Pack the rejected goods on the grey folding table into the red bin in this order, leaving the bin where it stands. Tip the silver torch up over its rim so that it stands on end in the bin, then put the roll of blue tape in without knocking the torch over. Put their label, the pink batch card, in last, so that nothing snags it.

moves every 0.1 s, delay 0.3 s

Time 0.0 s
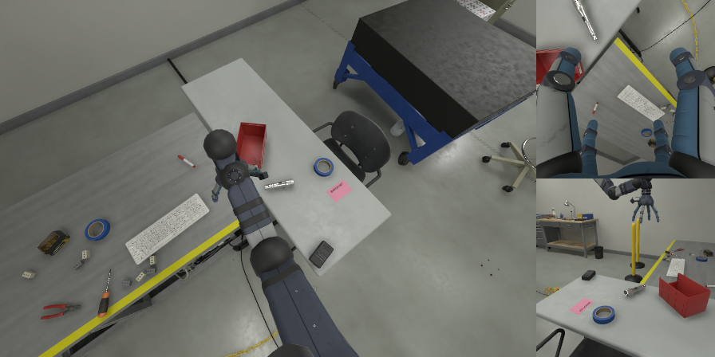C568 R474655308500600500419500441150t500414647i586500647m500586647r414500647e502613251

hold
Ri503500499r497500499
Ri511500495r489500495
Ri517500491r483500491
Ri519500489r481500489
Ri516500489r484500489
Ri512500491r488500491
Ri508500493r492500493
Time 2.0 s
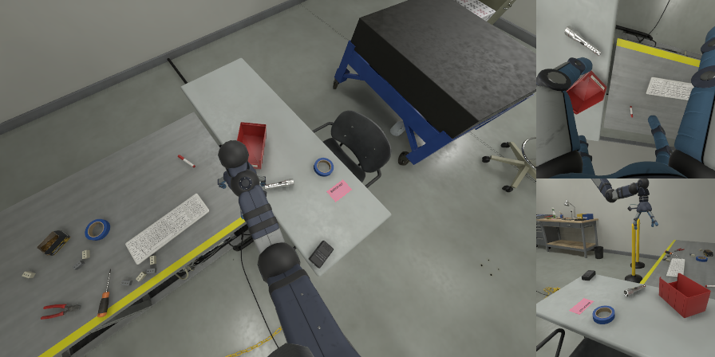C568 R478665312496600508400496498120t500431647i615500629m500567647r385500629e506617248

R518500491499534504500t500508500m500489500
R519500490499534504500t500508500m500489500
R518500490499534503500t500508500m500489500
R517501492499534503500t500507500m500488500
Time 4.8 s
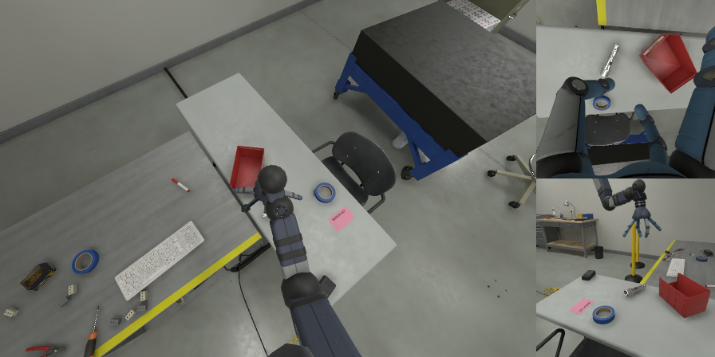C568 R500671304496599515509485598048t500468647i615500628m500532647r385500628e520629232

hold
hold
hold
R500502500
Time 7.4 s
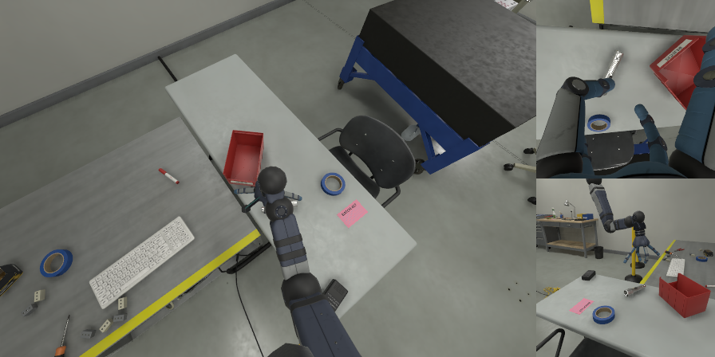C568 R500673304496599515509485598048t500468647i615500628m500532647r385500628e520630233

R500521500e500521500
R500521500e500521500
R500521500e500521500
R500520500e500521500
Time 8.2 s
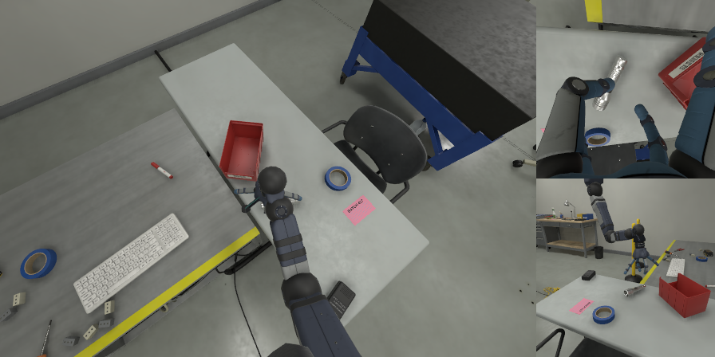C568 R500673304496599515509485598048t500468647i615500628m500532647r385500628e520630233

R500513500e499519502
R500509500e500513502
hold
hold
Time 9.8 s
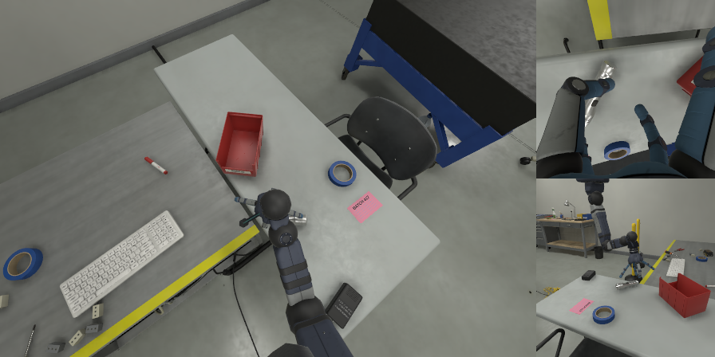C568 R501671290494598521525481595048t500468647i615500629m500532647r385500628e523635220

R500500500500500500500
hold
hold
R500514501492500497500
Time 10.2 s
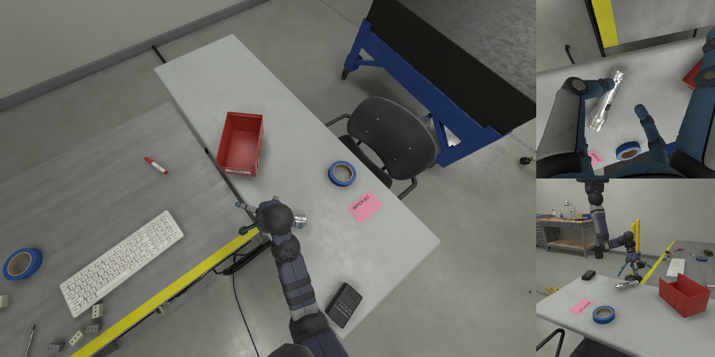C568 R501671285492597523531480593048t500468647i615500629m500532647r385500628e525637213

R500528501485499495500
R499534502484499495500
R500534500488499496500
R500527500493500498500
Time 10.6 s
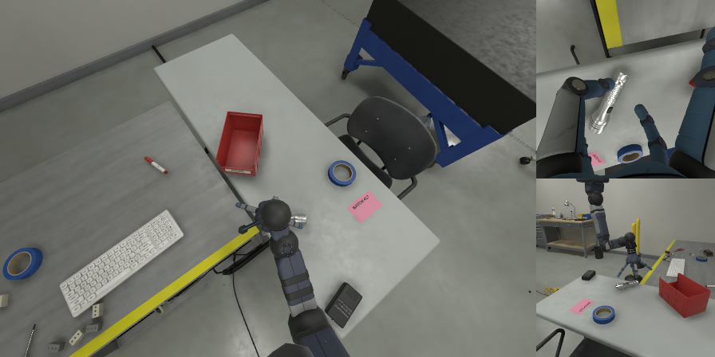C568 R501675285495599516531487594048t500468647i615500629m500532647r385500628e524636214

R500518500497500499500
R500509499
hold
R500500500
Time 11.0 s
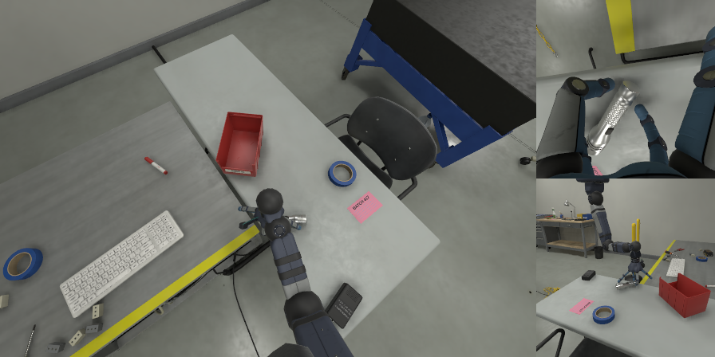C568 R501688285500600500529500596048t500468647i615500629m500532647r385500628e522634222

hold
R500501500
R500502500
R500503500
hold
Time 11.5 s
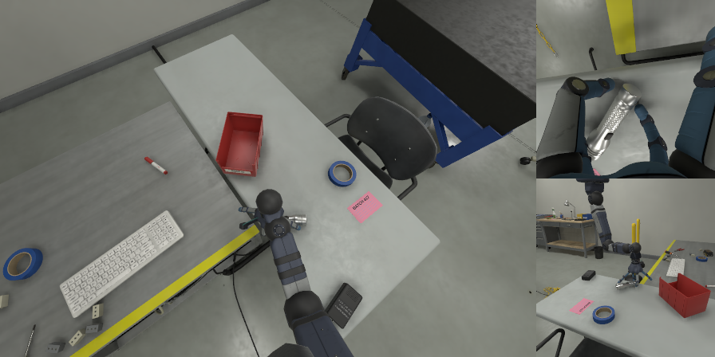C568 R501689285500600500529500596048t500468647i615500629m500532647r385500628e522634222

hold
R500499500t500504500m500496500
R500496500t500508500m500493500
Rt500510500m500490500
Rt500503500m500498500
Rt500505498i498500502m500492497r502500502
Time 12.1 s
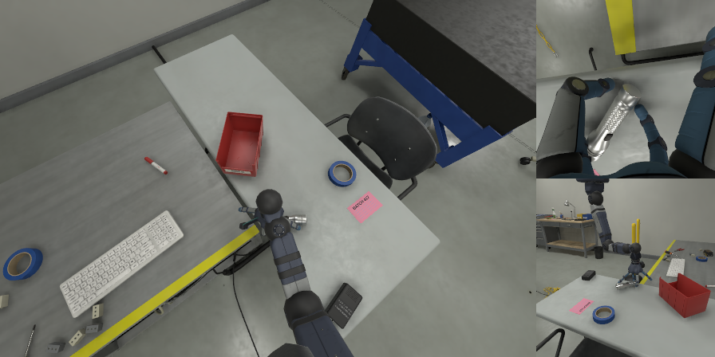C568 R501690285500600500529500596047t500469647i615500629m500531647r385500628e522634222

Rt500509496i495500505m500486494r505500505
Rt500512495i494500505m500483493r506500505
Ri494500505m500486494r506500505
R500499500i494500505r506500505
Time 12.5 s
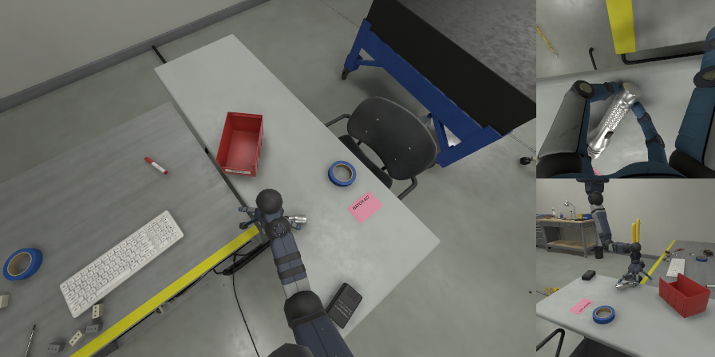C568 R501689285500600500529500596031t500477646i615500629m500523646r385500629e522634222

Ri494500505r506500505
Ri493500505r507500505
Rt500509496
hold
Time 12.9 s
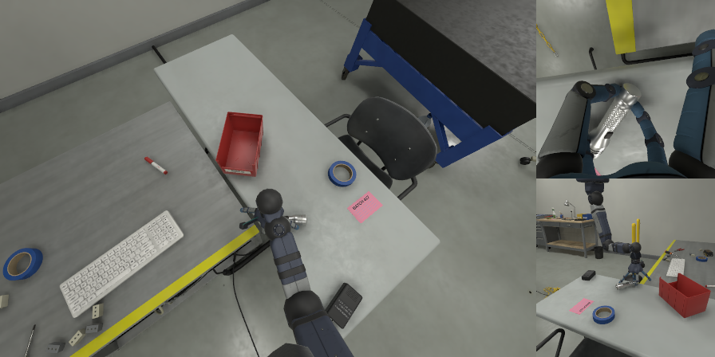C568 R501689285500600500529500596026t500479646i608500635m500521645r392500635e522634222

Ri497500502r504501503
R501499502500501500500i496500502r505501503
R503493507501506501500r504501502
R506487515503511501500r501501501
R511481523505518502500i496500502m499486494r503501501
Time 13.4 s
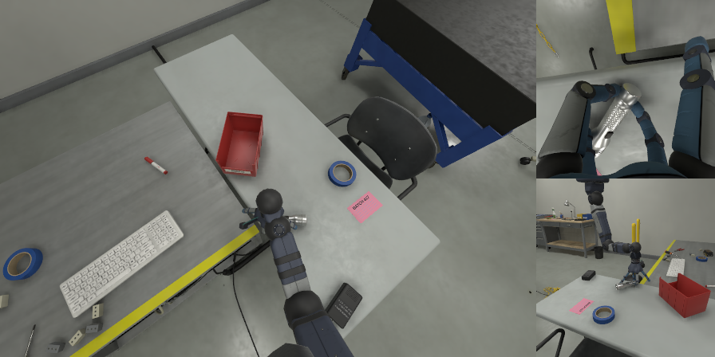C568 R501689285500600500529500596026t500479646i601500640m500521645r398499639e522634222

R516477527505523502500
R521478529505527502500i496500502r502500501
R524482529506528503500i497500501m499487494r504500502
R526485528506529503500
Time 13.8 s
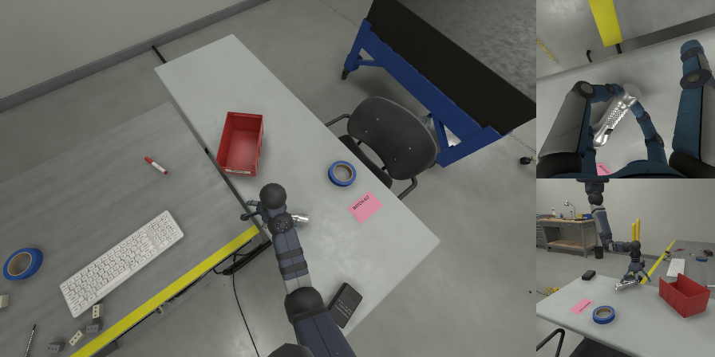C568 R503684291499600504544497590026t500479646i596500642m500521645r401500641e522633225

R527486525505529503500i497500501
R528486522506528503500
R530487517506528504500m502487494r502500501
R532487512506529504500
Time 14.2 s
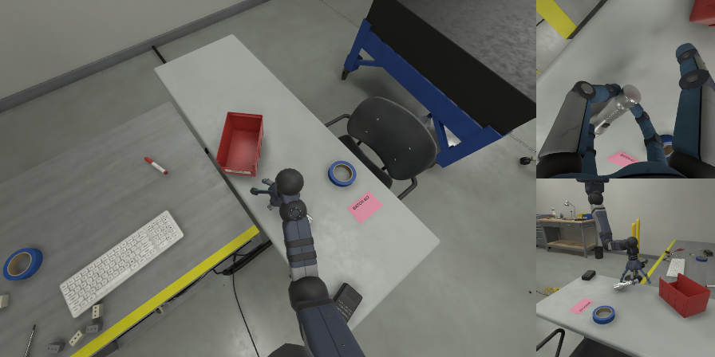C568 R513676303498599513577494564025t500479645i592500644m499520645r406500644e524631232

R532487510507529504500
R532488506508528505500
R531488502508527505500
R530487496509527505500
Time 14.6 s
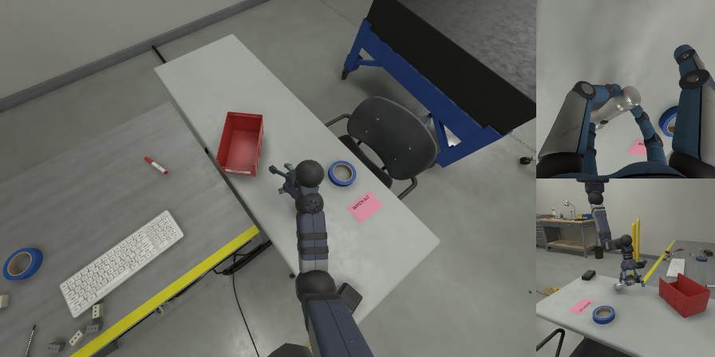C568 R526670312499598521596495526024t500480645i590500645m499520645r409500645e529629235

R527487489512526505500
R521485479516522505500
R514484470520517504500
R505485462523510501500
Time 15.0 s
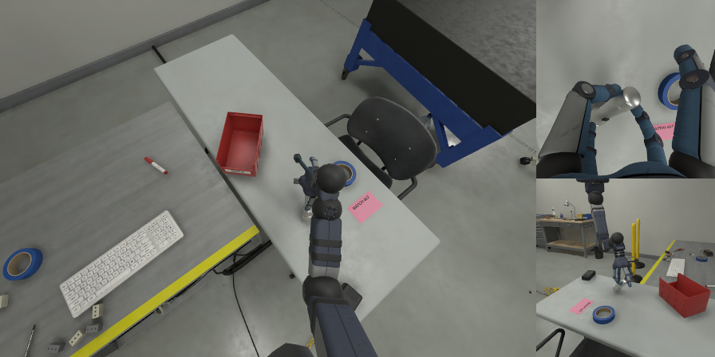C568 R539665313502594533599503485024t500480645i590500645m499520645r409500645e533631231

R499488458524504497500
R495491463521501497500
R495495473517500498500
R497497482512500498500
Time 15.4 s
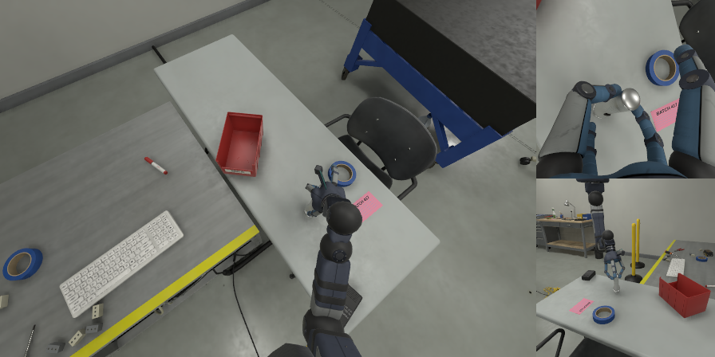C568 R546658302508582557591517463023t500480645i590500645m500519645r409500645e532638208

R498499485509500498500
R498501488508500498500
R498504490507500498500
R499503494
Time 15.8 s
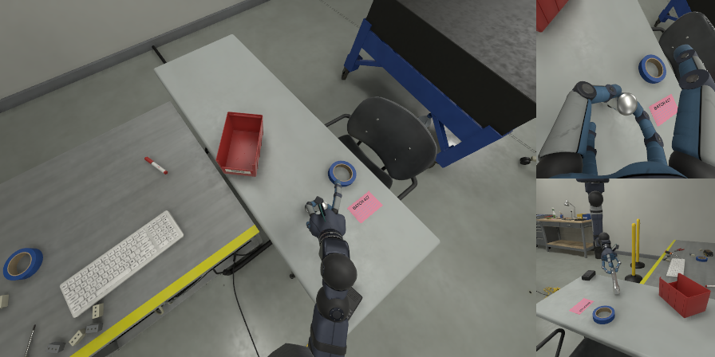C568 R544655290511565575592523467022t500481645i590500645m500518645r409500645e528637181

R500501498
hold
hold
R500500499500498498500t500506497m501492496
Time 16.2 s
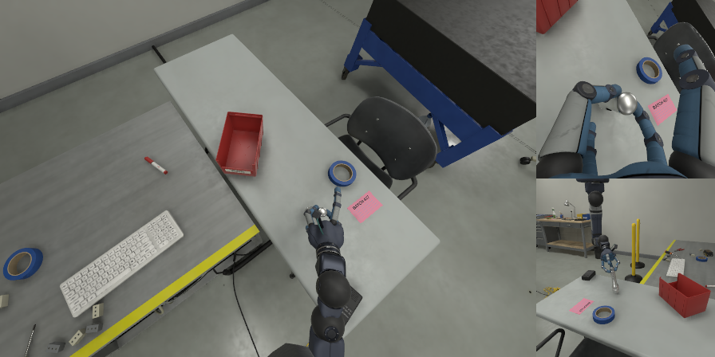C568 R543655286512558581592523469021t500481645i590500645m500518645r409500645e528635171

R499500499499496495500t500502499m500497499
R499500497498493490500t500499500m500501500
R499500496498491487500
R499501496498491487500t500498500
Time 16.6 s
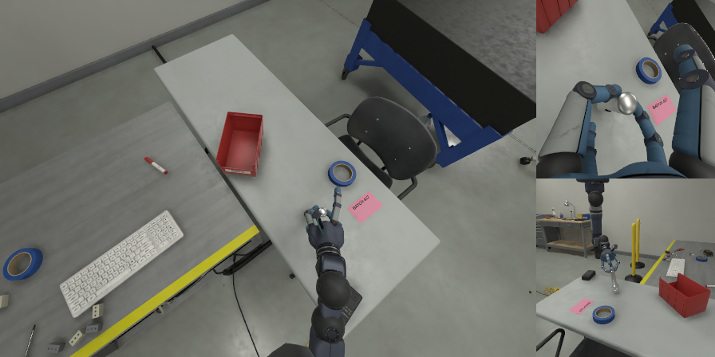C568 R544655286512557581593522470021t500481645i590500645m500518645r409500645e527635171

R499500497498492489500t500498500m500502500
R500500498499495494500t500497500m500504500
Rt500493501i508500496m500508501r492500496
R500500500500500500500t500492501i516500491m500509501r486500492
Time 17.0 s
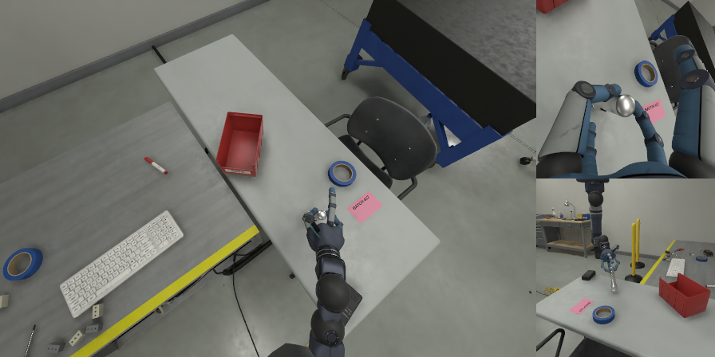C568 R543655285512557581598506481023t500480645i590500645m500519645r409500645e527634169

Ri517500490m500508501r483500489
Rt500497501i515500490m500505501r486500490
Ri510500492r490500492
Ri506500495r494500495
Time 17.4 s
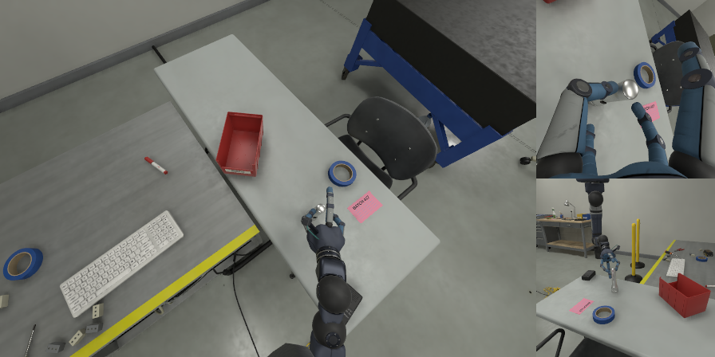C568 R543655284512557581599500485037t500473646i597500641m500526645r402500642e526634168

Rt500499500i504500497r496500497
hold
Rr499500499
hold
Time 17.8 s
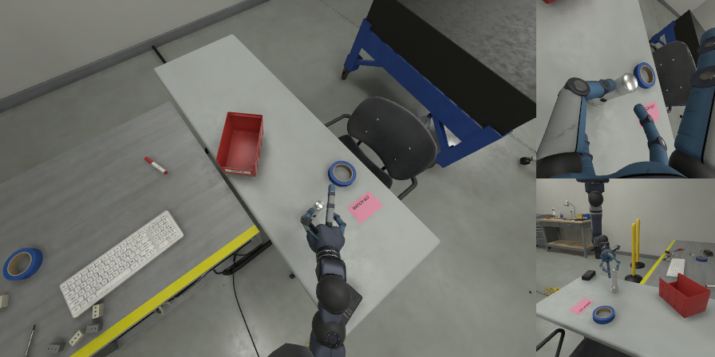C568 R543655284512557581599500485045t500470647i612500631m500530646r388500631e526634169

hold
hold
hold
hold
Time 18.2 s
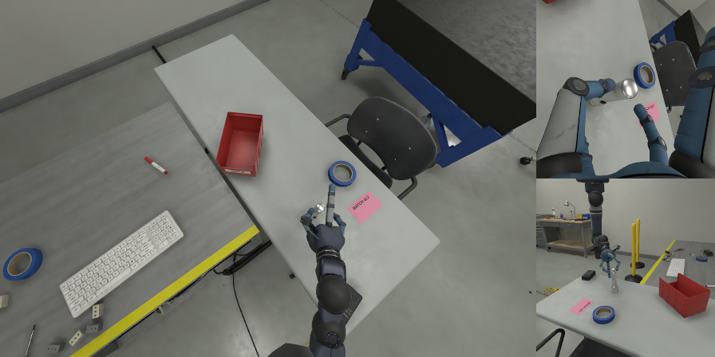C568 R543655284512557581599500485046t500469647i615500629m500530646r386500630e527634169

hold
hold
R496500507500498500500
R493500513500497500500
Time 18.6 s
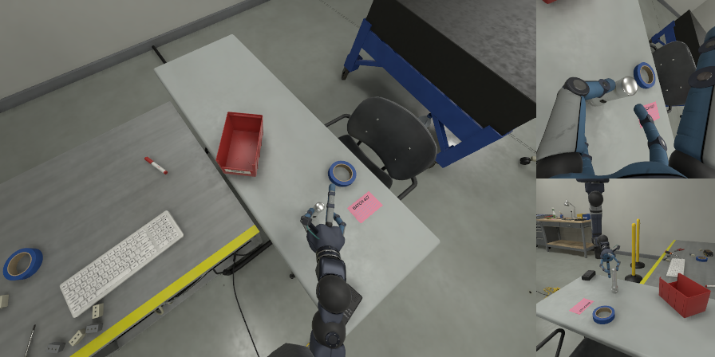C568 R543655284512557581599500485046t500469647i615500629m500530646r386500629e527634169

R495500511
R498500504
hold
hold
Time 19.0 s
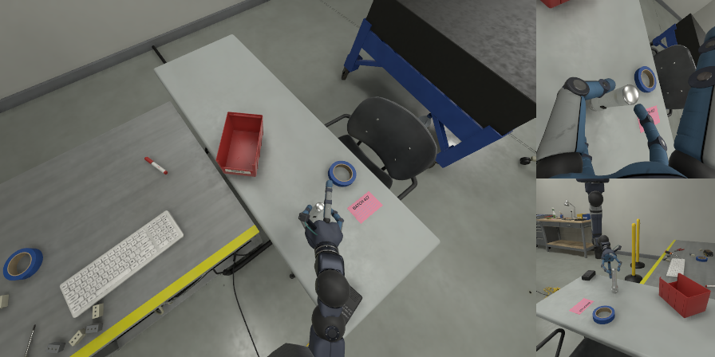C568 R541655288510557581599500488046t500469647i615500629m500530646r386500629e527635171

Rt500502500m500499500
Rt500505500m500496500
Rt500505500
Rt500505500m500496500
Rt500505500m500496500
